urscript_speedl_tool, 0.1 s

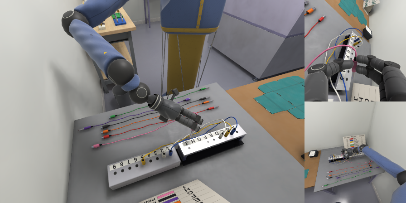R 151 482 310, 81 56 -16, 32 -66 -68, 5, tips 0 -16 158, 15 11 160, -15 12 161. Base. Camera 652, -4 73 68, 100 5 0

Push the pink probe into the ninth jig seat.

speedl(in_tool([-0.026, 0.066, -0.015, -0.34, 0.18, 1.03]), a=5)
rq_move(255)
set_thumb([0.000, 0.000, 0.000])
set_index([0.000, 0.000, 0.000])
set_middle([0.000, 0.000, 0.000])
set_base([0.000, 0.000, 0.00])
